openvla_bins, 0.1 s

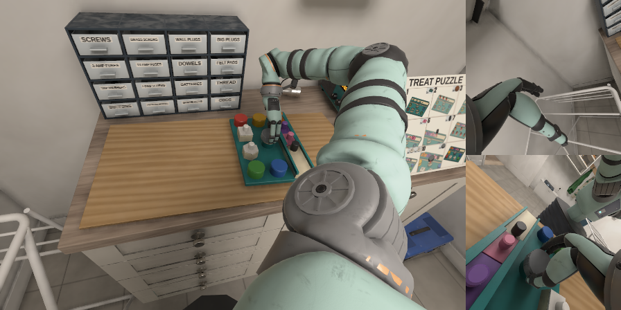R 119 -66 666, -7 70 71, 2 71 -70, 47, tips 14 10 105, 21 68 105, 6 69 105. L -478 37 84, -7 70 71, 78 49 -39, 81, tips 13 10 103, 18 -89 104, 3 -90 105. Base. Head -52 42. Camera 491, 7 -70 -71

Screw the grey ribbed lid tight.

128 128 128 125 155 156 102 128 128 128 128 128 128 128 128 128 128 128 128 128 128 128 255 128 128 128 128 128 128 128 128 128 128 128 128 128 128
